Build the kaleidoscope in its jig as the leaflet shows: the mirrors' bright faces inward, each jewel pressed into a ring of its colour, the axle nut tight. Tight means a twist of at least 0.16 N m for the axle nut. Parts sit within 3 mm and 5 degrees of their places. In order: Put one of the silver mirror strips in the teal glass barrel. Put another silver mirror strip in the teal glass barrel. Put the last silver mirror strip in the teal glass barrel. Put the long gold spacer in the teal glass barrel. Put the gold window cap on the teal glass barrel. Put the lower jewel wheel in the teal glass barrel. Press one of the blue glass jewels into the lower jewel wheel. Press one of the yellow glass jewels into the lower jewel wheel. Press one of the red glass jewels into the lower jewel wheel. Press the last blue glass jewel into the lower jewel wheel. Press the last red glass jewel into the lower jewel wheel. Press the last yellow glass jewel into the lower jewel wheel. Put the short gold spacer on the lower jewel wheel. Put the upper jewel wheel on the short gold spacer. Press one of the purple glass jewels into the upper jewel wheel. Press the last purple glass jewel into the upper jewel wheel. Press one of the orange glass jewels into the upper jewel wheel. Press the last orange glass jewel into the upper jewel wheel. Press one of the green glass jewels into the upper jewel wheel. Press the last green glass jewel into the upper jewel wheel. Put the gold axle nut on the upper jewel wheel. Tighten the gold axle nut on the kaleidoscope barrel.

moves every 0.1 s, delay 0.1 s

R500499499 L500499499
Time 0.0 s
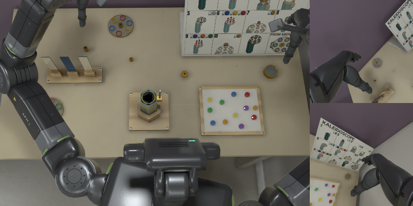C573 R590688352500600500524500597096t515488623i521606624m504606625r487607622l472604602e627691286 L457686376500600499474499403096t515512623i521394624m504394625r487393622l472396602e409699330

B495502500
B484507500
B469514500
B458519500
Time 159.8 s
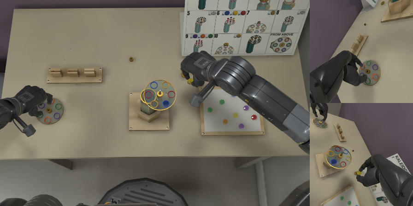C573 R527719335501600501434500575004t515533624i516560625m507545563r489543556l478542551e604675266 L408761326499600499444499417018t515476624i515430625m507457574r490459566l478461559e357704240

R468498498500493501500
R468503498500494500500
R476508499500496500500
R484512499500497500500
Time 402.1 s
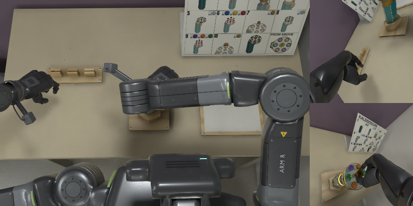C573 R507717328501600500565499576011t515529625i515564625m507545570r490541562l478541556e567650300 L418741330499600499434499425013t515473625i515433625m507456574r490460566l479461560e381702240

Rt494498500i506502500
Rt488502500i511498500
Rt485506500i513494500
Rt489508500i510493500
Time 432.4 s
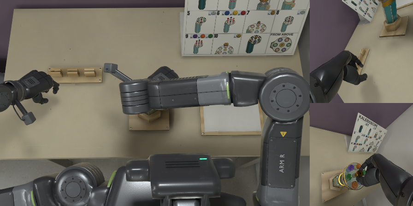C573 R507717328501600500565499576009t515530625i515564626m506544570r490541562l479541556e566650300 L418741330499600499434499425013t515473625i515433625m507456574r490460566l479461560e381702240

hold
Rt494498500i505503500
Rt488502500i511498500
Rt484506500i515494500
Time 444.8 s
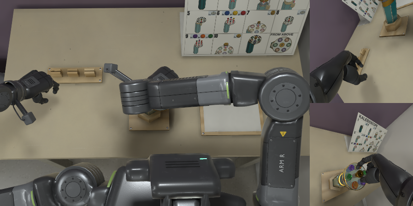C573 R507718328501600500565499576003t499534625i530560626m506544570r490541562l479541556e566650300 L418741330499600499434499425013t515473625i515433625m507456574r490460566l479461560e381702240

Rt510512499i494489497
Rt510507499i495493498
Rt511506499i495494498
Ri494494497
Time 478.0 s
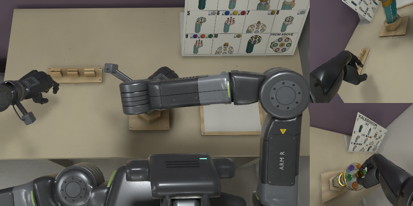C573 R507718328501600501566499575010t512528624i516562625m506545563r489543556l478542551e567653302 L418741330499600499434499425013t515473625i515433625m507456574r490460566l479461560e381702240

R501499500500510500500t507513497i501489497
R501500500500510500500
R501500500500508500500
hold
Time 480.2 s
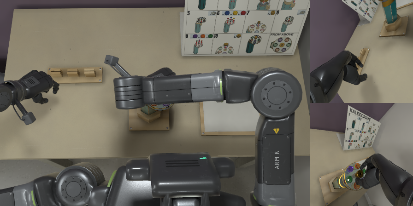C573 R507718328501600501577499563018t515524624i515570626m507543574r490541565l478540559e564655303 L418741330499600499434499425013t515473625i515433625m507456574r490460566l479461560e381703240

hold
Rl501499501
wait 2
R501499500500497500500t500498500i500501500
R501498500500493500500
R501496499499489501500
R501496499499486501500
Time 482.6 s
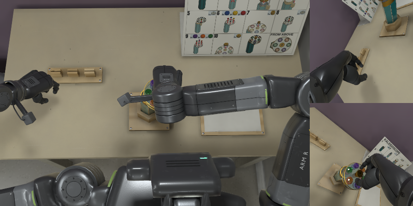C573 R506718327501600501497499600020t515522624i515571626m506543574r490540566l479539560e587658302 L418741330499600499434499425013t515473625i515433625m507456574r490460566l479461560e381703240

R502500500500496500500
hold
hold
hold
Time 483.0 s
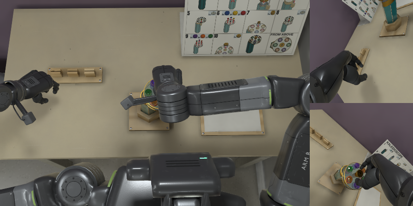C573 R506718327501600501490499600020t515522624i515571626m507543574r490540566l479539560e589659302 L418741330499600499434499425013t515473625i515433625m507456574r490460566l479461560e381703240

Rt500503500i500496500
Rt500505500i500494500
Rt500505500i500494500
R500500500t500505500i500494500
Rt500504500i500494500
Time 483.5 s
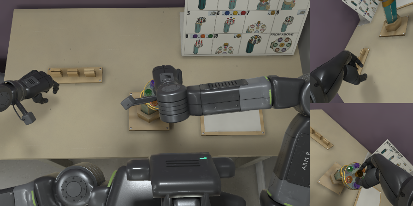C573 R506718327501600501490499600014t515526624i515566626m507543574r490540566l479539560e589659302 L418741330499600499434499425013t515473625i515433625m507456574r490460566l479461560e381703240

Rt500499500i500496500
Rt501508498i502490497m500500499r500500499l500500499
Rt502518494i503482493m500500497r500500497l500500497
Rt502525491i504476490l501500497
R501499499t502524492m500500497r500500497
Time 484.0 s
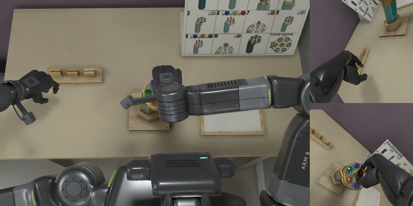C573 R506718328501600501491499600010t515528624i515562625m507544572r490540564l479539558e588659302 L418742330499600499434498425013t515473625i515433625m507456574r490460566l479461560e381703240

Rt502524492m500500497r500500497l501501497
Rm500500497
Rm500500497r500500497l500500498
Rm500500497r500501497l500500498
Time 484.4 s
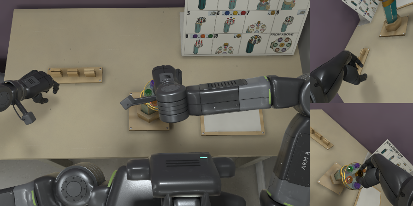C573 R506718328501600501491499600009t515529624i515562625m507544569r490540561l479540555e588659302 L418742330499600499434498425013t515473625i515433625m507456574r490460566l479461560e381703240

hold
Rm500500497r500501497l500501498
hold
hold
Rm500501498r500501499l500501499
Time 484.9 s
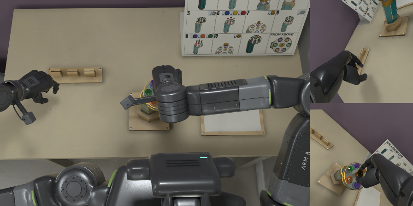C573 R506718328501600501491499600009t515529624i515562625m507544565r490541557l479540552e588659302 L418741330499600499434498425013t515473625i515433625m507456574r490460566l479461560e381703240

R501499499
R501499498
Ri504476491r500501499l500501499
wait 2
R501499499500503500500
R501499499500506500500
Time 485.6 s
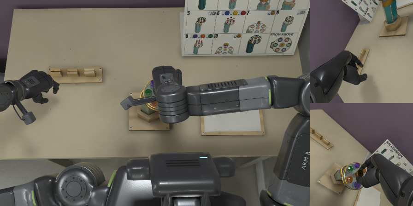C573 R506718327501600501492499600009t516530624i515563626m507545563r490542556l478542551e588659302 L418741330498600499434498425013t515473625i515433625m507456574r490460566l479461560e381703240

R501499499499507500500
R501499499500507500500
R501499499500507500500
R501499499500508500500
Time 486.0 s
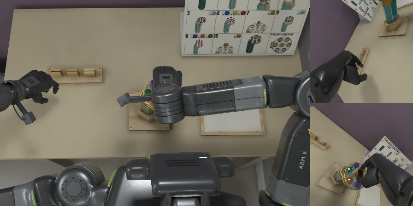C573 R506718327501600501501499600009t514530624i515563626m507545563r490542556l478542551e586658302 L418742330499600499434498425013t515473625i515433625m507456574r490460566l479461560e381703240

R501499499500508500500
R501499499500507500500
R502499499500507500500
R502499499500508500500
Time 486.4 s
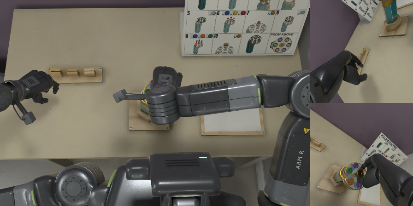C573 R506718327501600501511499599009t512530624i515563626m507545563r490542556l478542551e583657302 L418742330499600499434498425013t515473625i515433625m507456574r490460566l479461560e381703240

R502499499499508500500
R502499499499507500500
R502499499500505500500t508522493i504475490r500501500
R502499499500504500500
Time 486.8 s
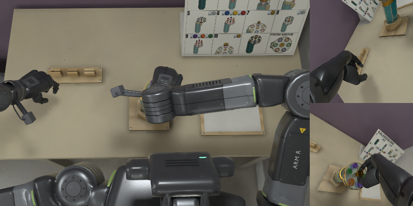C573 R506718327500600500521500598009t511530624i516563626m507545563r490542556l478542551e580656303 L418742330499600499434498425013t515473625i515433625m507456574r490460566l479461560e381703240

R501499499500503500500
R500499499500503500500
R500499499500503500500
R500499500500503500500t508522492i499475489
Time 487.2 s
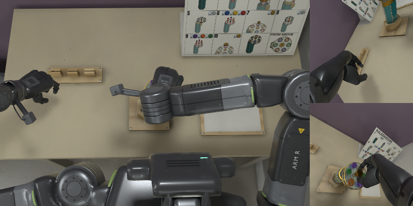C573 R507718327501600501526499596008t513530624i521563626m507545563r490543556l478542551e579656303 L418741330498600499434498425013t515473625i515433625m507456574r490460566l479461560e381703240

R500499500500504500500
R500499500500506500500t509522492
R500499499499507501500t509523492i495475488
R500499499499507501500
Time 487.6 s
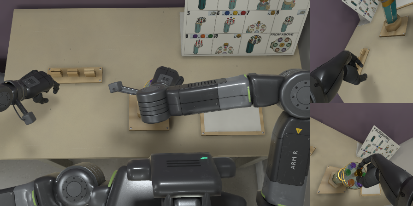C573 R507718327501600500534499594008t514530624i525561626m507545563r490543556l478542551e577656303 L418741330498600499434498425013t515473625i515433625m507456574r490460566l479461560e381703240

R500499500500507500500t510523492i495474488
R500499500500507500500t513523491i499476489
R501499499500507500500
R501499499500507500500
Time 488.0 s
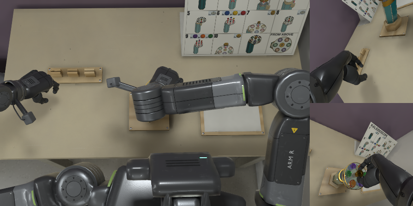C573 R506718327500600500541500591009t513530624i519562626m507545563r490543556l478542551e575655303 L418742330499600499434498425013t515473625i515433625m507456574r490460566l479461560e381703240

R502499499500506500500
R503499497500504500500t497515495i502477490
R503499495499503500500t490507498i502480492
R502498494499502499500
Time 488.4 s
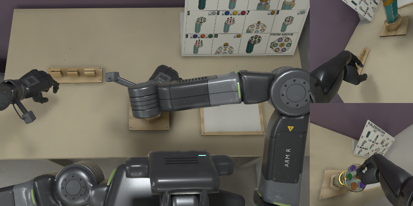C573 R506718329500600500549500587000t527550617i518556623m507545563r490543556l478542551e573655303 L418742331498600499434498425013t515473625i515433625m507456574r490460566l479461560e381703240

R501498494500502499500t491503500i502482492
R501499494500503500500i498481492
R502500495500504500500t490505499
R503501497499506499500i494484493
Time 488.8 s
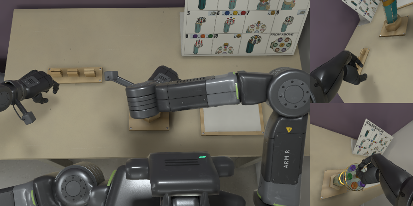C573 R506717328500600501552499585000t526549618i523553624m507545563r490543556l478542551e572655303 L418742330499600499434498425013t515473625i515433625m507456574r490460566l479461560e381703240

R505501495499507499500t493507498i499481491
R505501495499507500500i500481491
R504501496499507500500t493508497
R505502495499508499500t494508496i500480490
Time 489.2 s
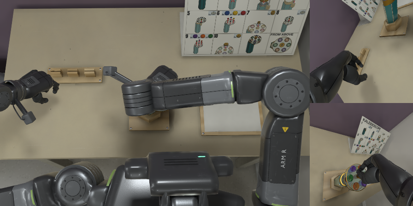C573 R505717329499600501561500580000t523549619i518553624m507545563r490543556l478542551e569655303 L418742330499600499434498425013t515473625i515433625m507456574r490460566l479461560e381703240

R506501494499508499500t495508496
R505501493499507499500
R505501493499507499500i502481491
R505501493499507499500
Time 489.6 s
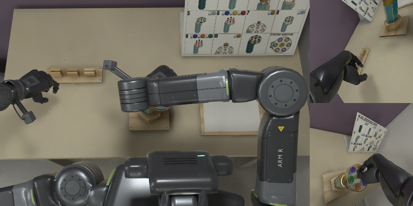C573 R506718329499600501568500573000t523549619i519552624m507545563r490543556l478542551e567655303 L418742330499600499434498425013t515473625i515433625m507456574r490460566l479461560e381703240

R505501493499507499500
R504501493499507499500
hold
hold
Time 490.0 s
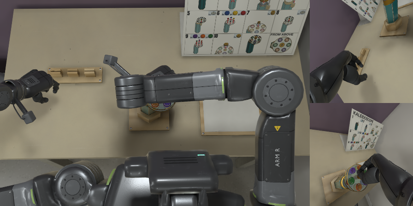C573 R506718329499600501575500566000t522548620i518551624m507545563r490543556l478542551e565655303 L418742330499600499434498425013t515473625i515433625m507456574r490460566l479461560e381703240

hold
R504500494
R503500495
R502500497
R501500498499501499500
R501500499
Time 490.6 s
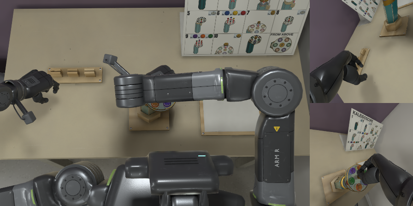C573 R506718329500600501575500566000t522548620i517551624m507545563r490543556l478542551e565656303 L418742330498600499434498425013t515473625i515433625m507456574r490460566l479461560e381703240

R500500500t496510496
R499500501t493490505i499506502m499499511r500497510l501497509
R501499499500500500500t493493505
Rt494495504
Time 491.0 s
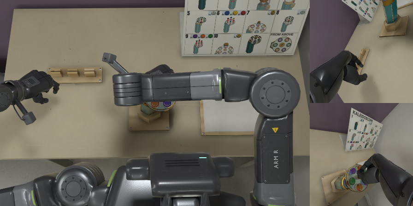C573 R505718330500600500576500566000t521547621i517551624m507544565r490542558l478541552e563656303 L418741330498600499434498425013t515473625i515433625m507456574r490460566l479461560e381703240

Rt497500501i499500500m500500503
Rt498508497i501489497m500500499r500500499l500500499
Rt499517492i503480492m500500497r500500497l500500497
Rt500522489i505475488l501500497
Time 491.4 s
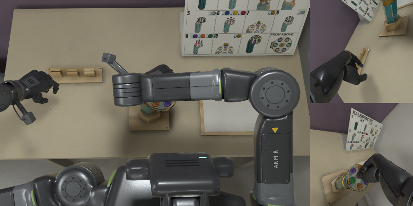C573 R505718330500600500576500566000t518543624i516554626m506544573r490540565l479539559e563656303 L418742330499600499434498425013t515473625i515433625m507456574r490460566l479461560e381703240

R501499501t500522490m500500497r500500497l501501497
R500498503i499477489m500500497r500500497l501501498
R499498503i503477489m500500497l500500498
R498498503t501519492i504480491m500500497r500500497l500500498
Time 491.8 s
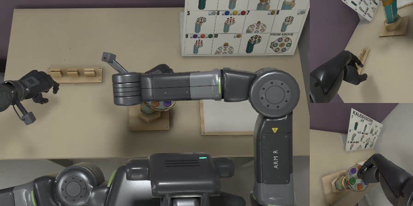C573 R505717330500600500576500566000t517544624i517552625m506544570r490540562l479540555e563656303 L418741330498600499434499425013t515473625i515433625m507456574r490460566l479461560e381703240

R499496502t501519491i504479490m500500497l500500498
R501493501t500511495i502487494m500500497r500501497l500501498
R502490500500498500500t500510496i502488495m500500497l500501498
R502490500500494500500t501512495i503485494
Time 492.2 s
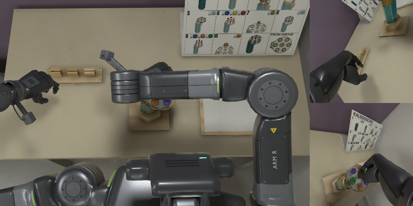C573 R504716331501600500575499566000t516545623i517551625m506544566r490540559l479540553e562656303 L418742330499600499434499425013t515473625i515433625m507456574r490460566l479461560e381703240

R502492498500488500500t501515493i503483492m500501498r499501499l500501499
R502495497500484501500t501518492i503480490r499501499l500501499
R502496497500482500500t502520491i501479489
R502497498500481500500i502479489r500501499
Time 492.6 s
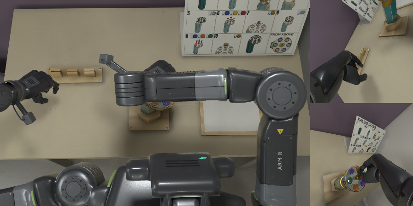C573 R505713330500600500565500576000t515546623i519550625m506545563r490541557l479541551e566654302 L418741330499600499434499425013t515473625i515433625m507456574r490460566l479461560e381703240

R502497498500481500500r500502499
R502497497500481500500
R502497497500481500500t505519491
R503497498500481501500
